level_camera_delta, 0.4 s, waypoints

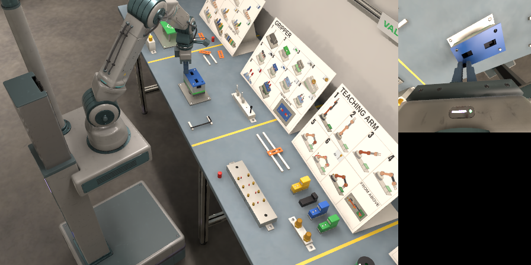R -56 1055 1332, 0 100 1, 3 1 -100, 8. Base. Camera 1160, 0 74 67, 100 0 0

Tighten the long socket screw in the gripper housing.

R501500500500612500492 B500500500
